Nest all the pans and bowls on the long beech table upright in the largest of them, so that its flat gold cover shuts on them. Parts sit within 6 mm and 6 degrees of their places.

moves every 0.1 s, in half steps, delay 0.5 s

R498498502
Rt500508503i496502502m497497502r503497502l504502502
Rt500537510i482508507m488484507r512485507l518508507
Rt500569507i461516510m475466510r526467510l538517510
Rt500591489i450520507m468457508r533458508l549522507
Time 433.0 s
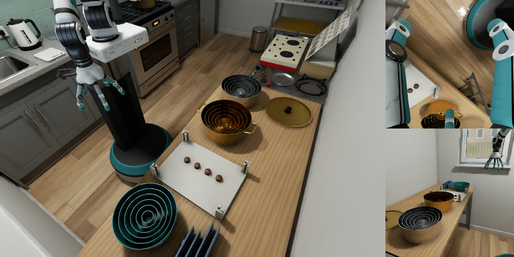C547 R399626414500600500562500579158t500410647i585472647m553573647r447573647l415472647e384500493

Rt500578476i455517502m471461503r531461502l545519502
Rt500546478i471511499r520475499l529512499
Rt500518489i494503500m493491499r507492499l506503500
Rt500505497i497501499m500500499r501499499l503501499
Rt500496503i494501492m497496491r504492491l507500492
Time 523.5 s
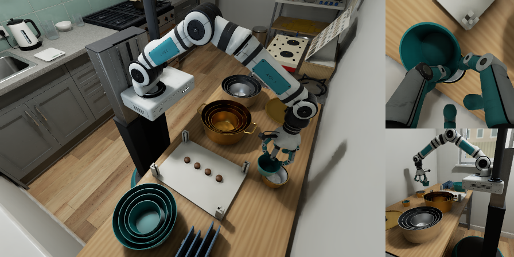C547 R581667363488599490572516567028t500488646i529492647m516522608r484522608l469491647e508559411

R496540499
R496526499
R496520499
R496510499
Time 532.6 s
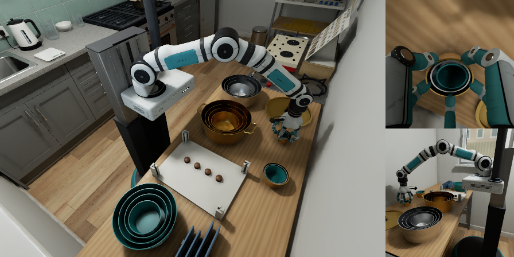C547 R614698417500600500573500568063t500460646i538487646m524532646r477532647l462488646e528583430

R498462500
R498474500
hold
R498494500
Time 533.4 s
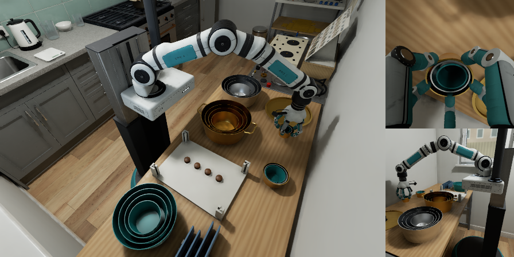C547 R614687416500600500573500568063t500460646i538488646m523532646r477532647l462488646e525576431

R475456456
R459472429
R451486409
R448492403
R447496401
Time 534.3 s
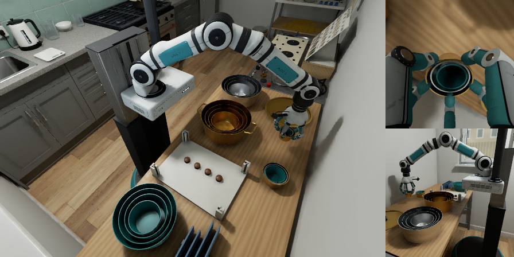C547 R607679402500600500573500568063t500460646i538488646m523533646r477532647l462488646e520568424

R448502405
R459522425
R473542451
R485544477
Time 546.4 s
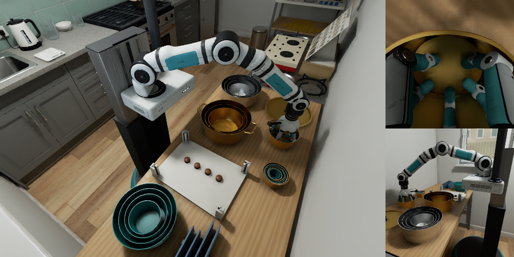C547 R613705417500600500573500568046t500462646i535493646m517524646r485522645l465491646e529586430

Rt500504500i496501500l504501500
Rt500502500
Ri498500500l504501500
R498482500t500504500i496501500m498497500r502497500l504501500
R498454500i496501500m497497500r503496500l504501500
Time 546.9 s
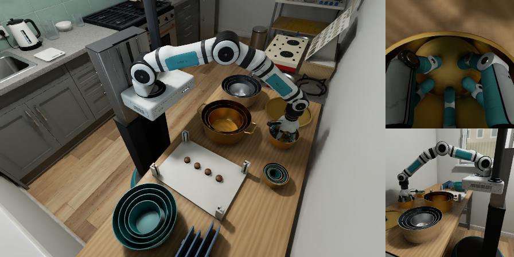C547 R613705417500600500573500568042t500469646i530491646m517522646r484522646l468490646e529586430

R496426499t500504500i495501500m497497500l504501500
R496406499t500503500i497501500m498498500l504501500
R495396503t500501500i497501499m499498499r502497499l502501499
R492394513t500507497i489504495m494491495r507490494l510503495
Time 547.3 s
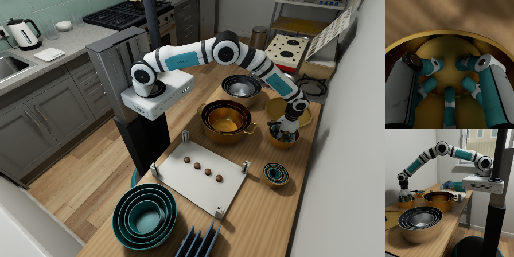C547 R613705417500600500573500568039t500472646i526492646m516522646r484522647l472491646e529586430

R483408534t500501500i500500501m500499500r500500499l502501500
R468436560t500503499i496501498m497497499r503497498l504501499
R459464583t500497502i505498502m503504503r496505503l495499503
R457484594m502503502l498499502
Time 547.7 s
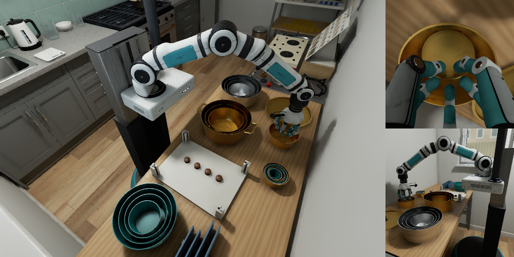C547 R613688417500600500573500568030t500477646i522493647m514519646r487518647l477492646e525577431

R457494596
R455498596
R453498596
R453498596
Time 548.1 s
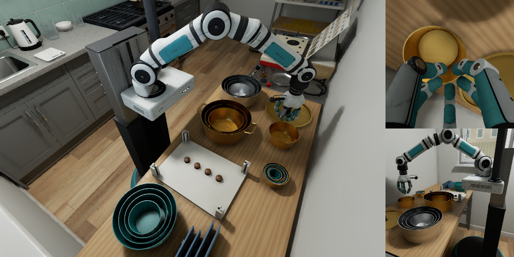C547 R609672427500600500573500568022t500480645i517494645m511515645r490515644l481494645e519564435

R455498596
R455498596
R455498596
R455496596
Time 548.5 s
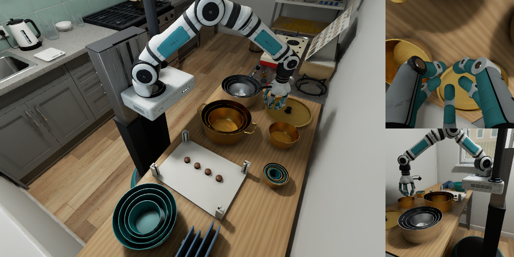C547 R599671448500600500573500568028t500478647i521493646m513518647r487518646l479493647e513555444

R455498596
R455496596
R453498596
R455498596
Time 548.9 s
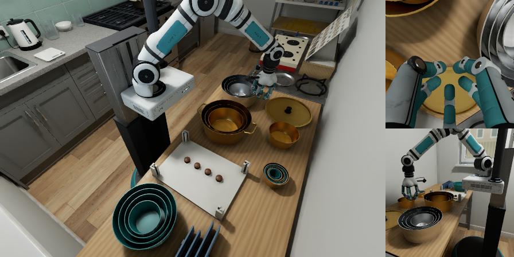C547 R590671469500600500573500568029t500478647i521493646m513518647r487518646l479493647e508550453

R458506587
R465518571
R476528547
R488528522
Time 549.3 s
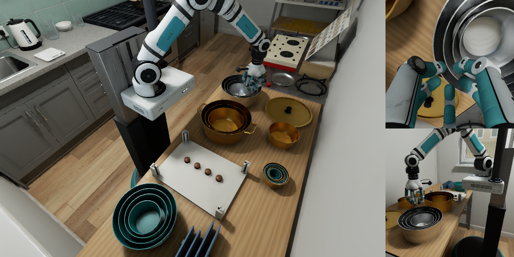C547 R580671490500600500573500568029t500478647i521493646m513518647r487518646l479493647e503548462

R495520507
R498508500
hold
hold
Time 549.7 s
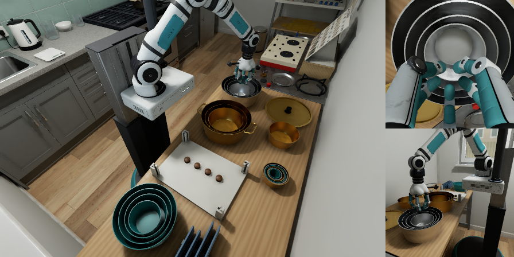C547 R572674507500600500573500568029t500478647i521493646m513518647r487518646l479493647e500548470

hold
R498518500
R496542497
R496566497
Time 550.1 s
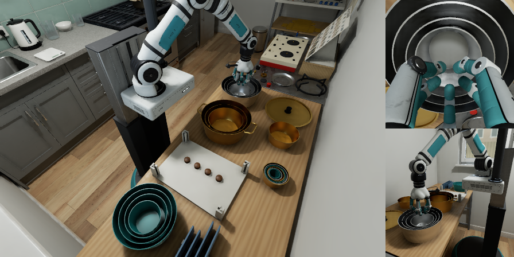C547 R572678509500600500573500568029t500478647i521493646m513518647r487518646l479493647e501550472

R498576498
R498578498
R498570498
R496552497
R496532499
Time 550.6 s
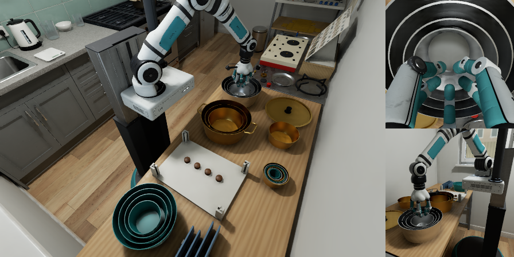C547 R571682509500600500573500568029t500478647i521493646m513518647r487518646l479493647e503552473

R498512500
R498502500
hold
hold
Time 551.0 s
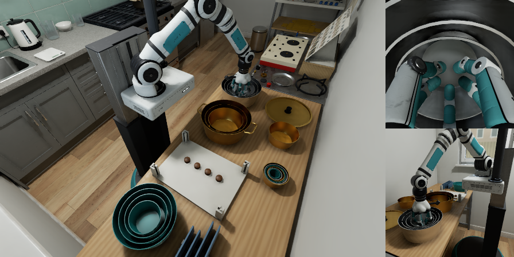C547 R571699508500600500573500568029t500478647i521493646m513518647r487518646l479493647e509561476

Rt500484500i508497499m505506499r495507499l492498499
hold
Rt500486499i509497500r496507499l492497499
Rt500486499i511498501m503507499r496508500l491498500
Rt500485499i513500502m502508499r497509500l489499501
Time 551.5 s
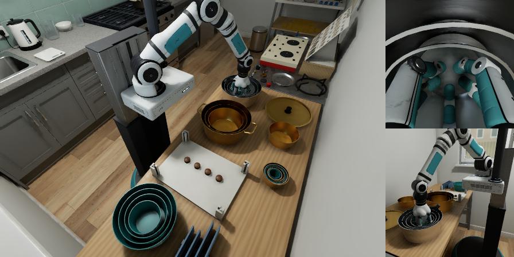C547 R571703508500600500573500568029t500478647i521493646m513518647r487518646l479493647e511564477

Rt500483501i514502502m501510500r497511501l487500502
Rt500478504i515504503m502513503r497514504l484501504
Rt500473507i517506503m504516506r495517507l481502505
hold
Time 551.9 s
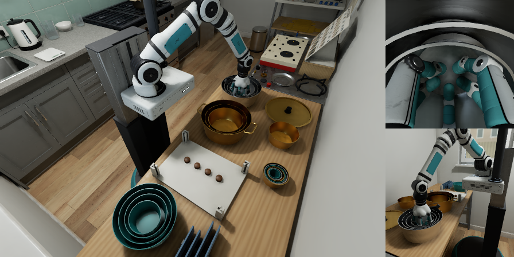C547 R571703508500600500573500568021t500479643i521491644m512513643r489513642l479491644e511564477

hold
hold
hold
R496494497
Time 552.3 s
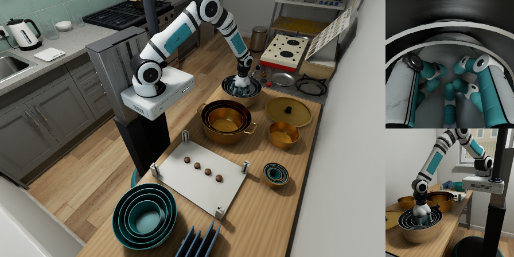C547 R572703509501600501573499568016t500479641i522493644m507511639r493511639l478491644e511563477

R496484497
R498468500
R498458500
R498458500
R496468499
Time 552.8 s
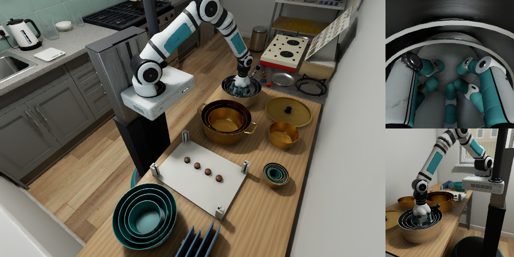C547 R572703509501600501573499568022t500474644i524497645m507514641r492514642l475492646e511563477

R498482500
hold
hold
hold
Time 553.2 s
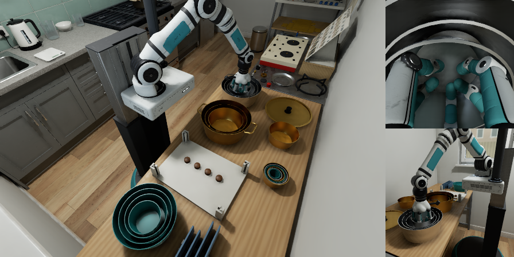C547 R571696508500600500573499568023t500473645i524497645m506514641r493514642l475492646e509560476

R496474499
R498448498
R501424494
R504414485
R516422460
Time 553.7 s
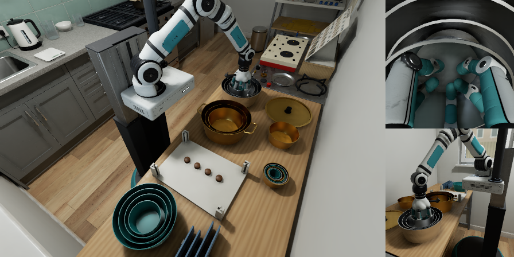C547 R571693508500600500573500568023t500473645i524497645m506514641r493514642l475492646e507558475

R529442432
R538468413500500500500
R541488405
R541496403500500498500
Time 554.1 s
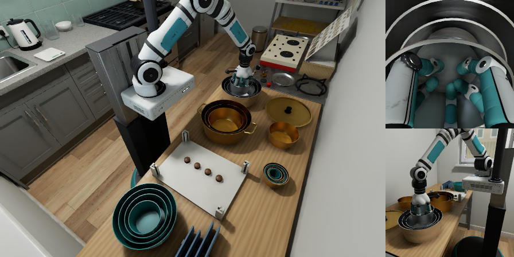C547 R572684508500600500573500568023t500473645i524497645m506514641r493514642l475492646e504553473

R541498403
R542498401500500498500
R542498401
R541496403500500498500
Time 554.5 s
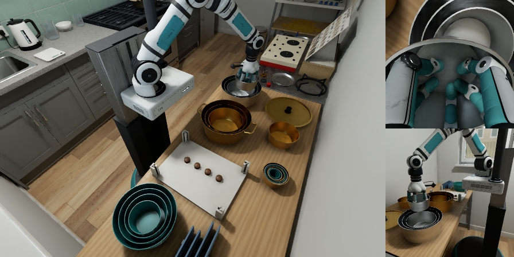C547 R577672495500600501573499568023t500473645i524497645m506514641r493514642l475492646e501547465

R541496405
R541498405500500498500
R541498403
R541498403500500498500
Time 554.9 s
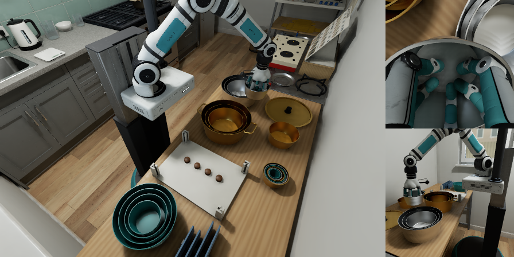C547 R587672474501600501573498568023t500473645i524497645m506514641r493514643l475492646e506549456

R541496403
R541498403500500498500
R539504407
R535528416500500498500
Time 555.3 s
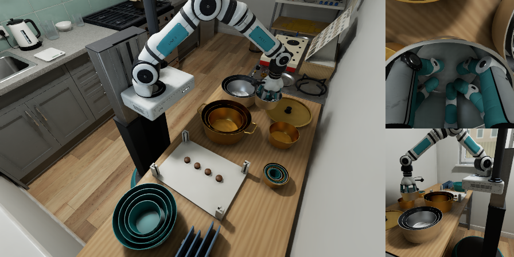C547 R597672453502600502573497568023t500473645i525497645m506514641r493514643l475492646e511553447

R529554432
R516580460500500498500
R504594485
R496588499
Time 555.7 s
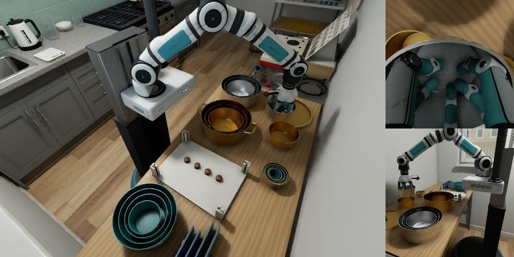C547 R607672432502600503573496568023t500473645i525497645m506514641r493514643l475492646e516560438

R496572501
R498550502
R498534500
R498522500
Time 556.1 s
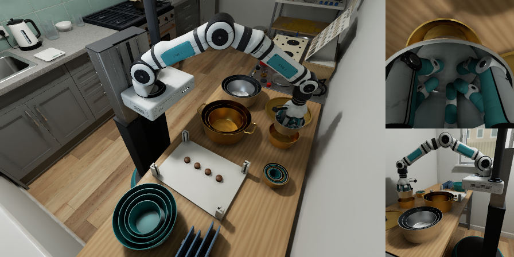C547 R614683418503600504573495568023t500473645i525497645m506514641r493514643l475492646e523572430

R496518501
R496508501
hold
hold
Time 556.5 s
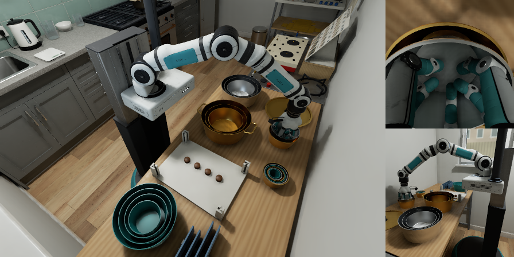C547 R614700418503600504573495568023t500472645i525497645m506514641r493514643l474492646e527582430

Rt500498502i501495502m507505505r494503504l502500500
Rt500501502i498496502m506503505r495502504l505501500
Rt500505501
R498498500t500504500i496499500l505501500
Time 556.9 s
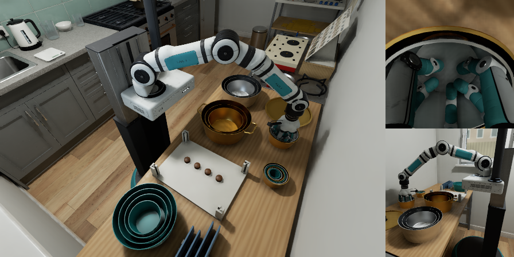C547 R614704418503600504573495568023t500472645i525497645m506514641r493514643l474492646e528584429

Rt500505500i495501500m501500501
R498498500t500501500i499500500m500499500r500499500
Rt500511494i484505491m490486491r510487491l516505491
R498494500t500518490i476508484m484478484r516478484l525508484
R498468500t500524485i469510476m480473475r520473475l532510475
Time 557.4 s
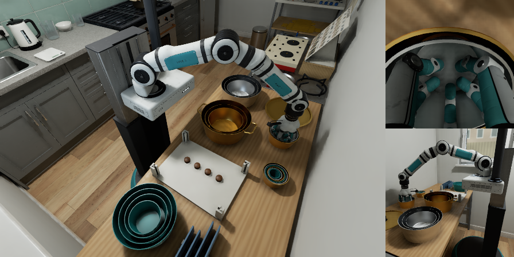C547 R614704418503600504573495568028t500473647i524493647m511517646r489516646l478493647e528584429

R496438499t500520487i474509478m483477476r517476476l526510477
R496410499t500492506i510499507m504508507r496507506l491499507
R494398499t500494506i508499508m504507507l492499507
R487394494t500496505
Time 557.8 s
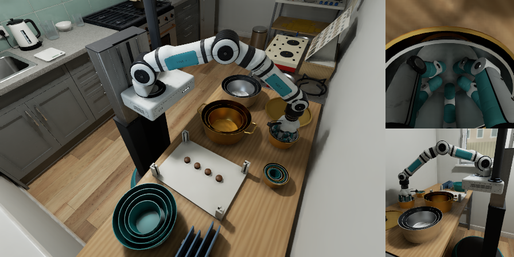C547 R614704418503600504573495568021t500479645i519494645m510514645r490514645l483494645e528584429

R474402486t500500501i503500502m501502501r499502501l497500501
R448428468t500511494i485506491m490487491r510486491l515505491
R422458453t500502500i499501500m501501500r500500501l499500500
R409480445m502503502l497499502
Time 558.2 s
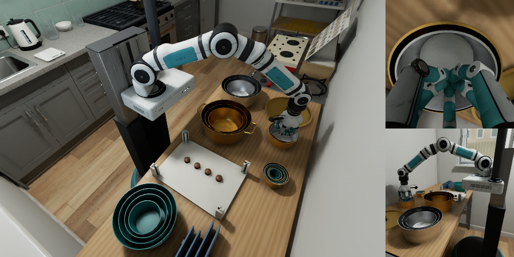C547 R614693418503600504573495568003t500487642i508495640m505506641r495507641l493496641e525577430

R407492445
R405498445500500502500
R405498445r499501500
R405498445498500502500
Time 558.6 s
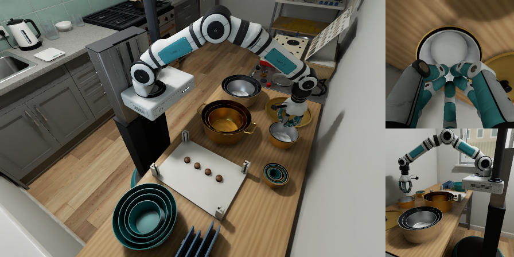C547 R609673414504600503573495568010t500485645i513496645m507509645r493510645l489496644e517563429

R405498445
R405498445
R406498443
R408498443
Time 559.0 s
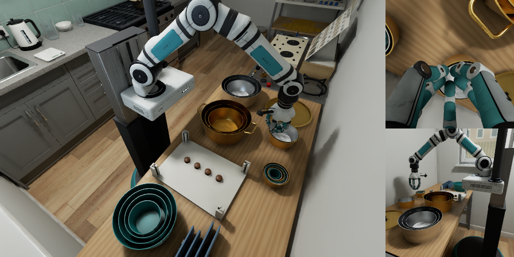C547 R589671402504600504573495568014t500485647i514496646m509512647r492512647l486495646e506551425

R405498445
R405498445498500502500
R405498445
R407498445
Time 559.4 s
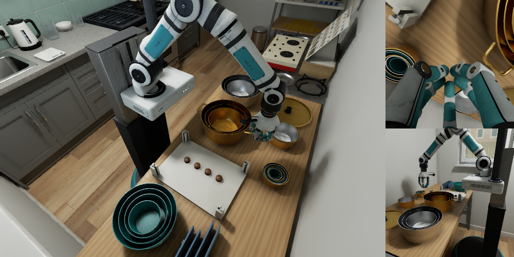C547 R569671390503600503573496568014t500485647i514496646m509512647r491512647l486495646e496543421

R408498443
R406498443
R405500445497500504500
R405498445
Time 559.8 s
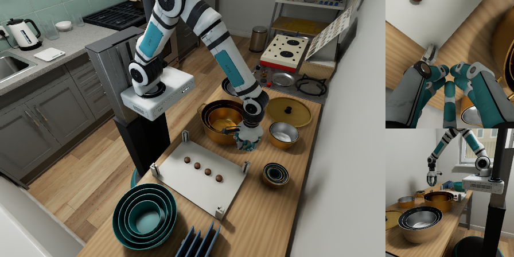C547 R549671378503600503573496568014t500485647i514496646m509512647r491512647l486495646e486538417

R407498445
R407500445
R408498443
R406498443
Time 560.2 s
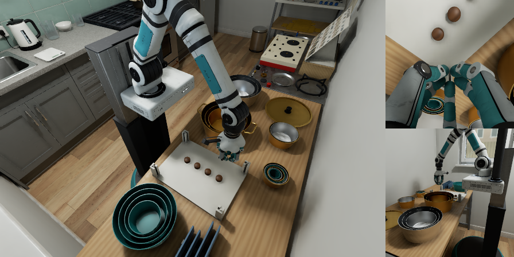C547 R530671365503600503573496568014t500485647i514496646m509512647r491512647l486495646e477536413

R405498445
R407500445498500502500
R407498445
R407498445
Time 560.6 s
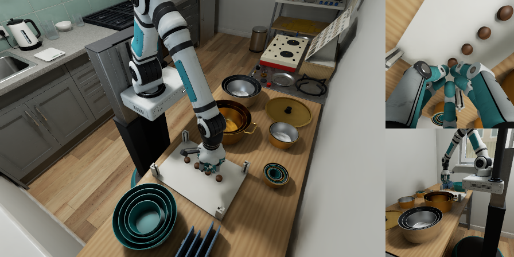C547 R510671353502600502573497569014t500485647i514496646m509512647r491512647l486495646e469534409

R407498447
R407498445
R407500445497500504500
R407500445
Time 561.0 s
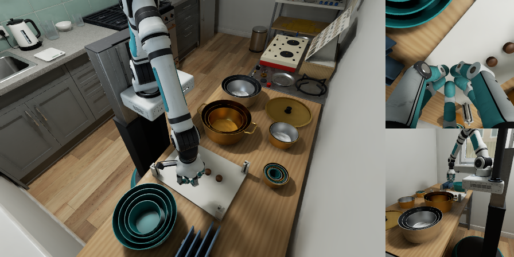C547 R490671340502600502573498569014t500485647i514496646m509512647r491512647l486495646e462535404

R411502450
R426516458
R444532469
R468534483
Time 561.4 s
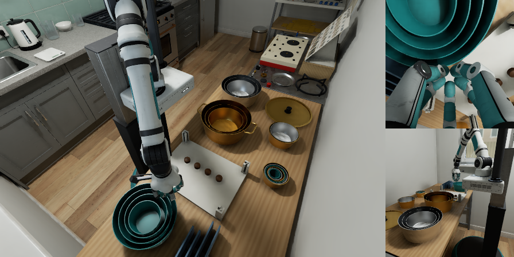C547 R470671328502600501573498569014t500485647i514496646m509512647r491512647l486495646e454537398

R489528494
R500514502
R500504502
R500498502
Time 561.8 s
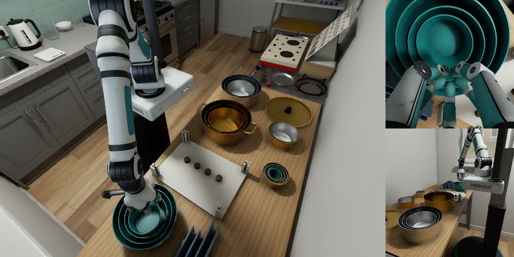C547 R452673317501600501573499569014t500485647i514496646m509512647r491512647l486495646e448541391

hold
hold
hold
R501498504
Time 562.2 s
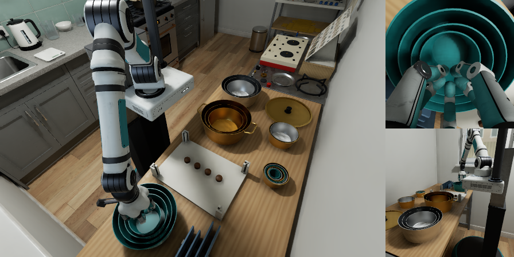C547 R448679314500600501573499569014t500485647i514496646m509512647r491512647l486495646e446545386

R503498505
hold
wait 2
R497518504
R497540504
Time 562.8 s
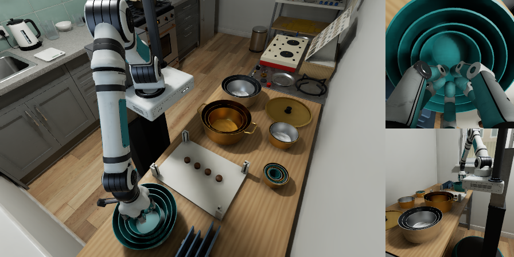C547 R448679314500600500573500569014t500485647i514496646m509512647r491512647l486495646e446545386

R498562502
R498572502
R497574504
R499566504498502500500
R500550502
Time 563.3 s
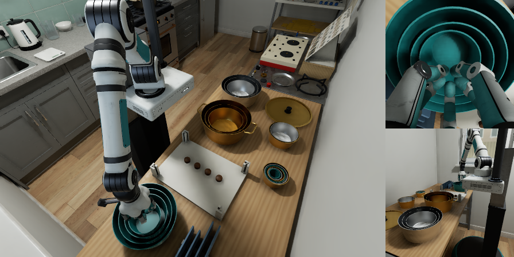C547 R448681314500600500573500569014t500485647i514496646m509512647r491512647l486495646e446545386

R500530502
R499512504
hold
hold
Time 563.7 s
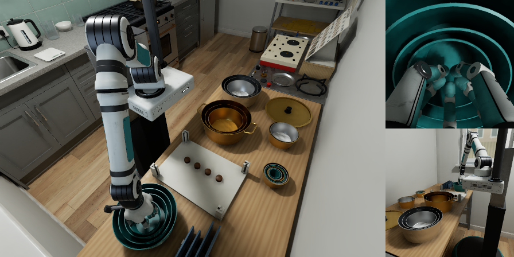C547 R448696314500600501573499569014t500485647i514496646m509512647r491512647l486495646e446553378

hold
Rt500489500i508497500m505507500r495507500l492498500
Rt500487500
Rt500488499i508497500l492498500
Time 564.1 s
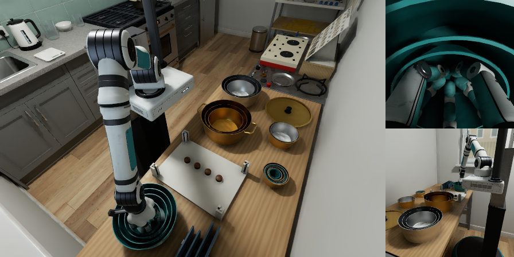C547 R448703314500600500573500568014t500485647i514496646m509512647r491512647l486495646e446558374

Rt500488498i508499500m503507500r495507500l492498500
Rt500488498i509500500m502508500r496507500l492499500
Ri509502500m501509500r497508500l492500500
Rt500482504i510504500m499510500r499510501l491501500
